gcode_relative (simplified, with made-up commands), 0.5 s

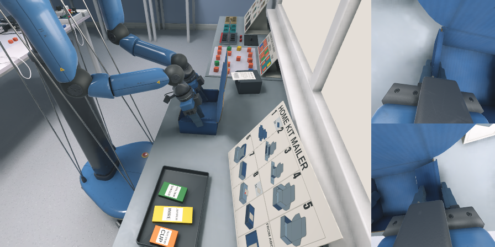R 486 -61 71, 41 3 -91, 6 -100 0, 42. L 478 157 22, 52 3 -85, 5 -100 0, 13. Base. Camera 584 -740 675, -17 72 -67, 98 19 -4

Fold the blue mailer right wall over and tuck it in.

T1 G91 G1 X4.1 Y-5.7 Z-35.6 A0.0 B-6.8 C0.0 S24.0
T2 G91 G1 X0.0 Y0.0 Z0.0 A0.0 B0.0 C0.0 S9.0
M100 (base) 0.0 0.1 0.0
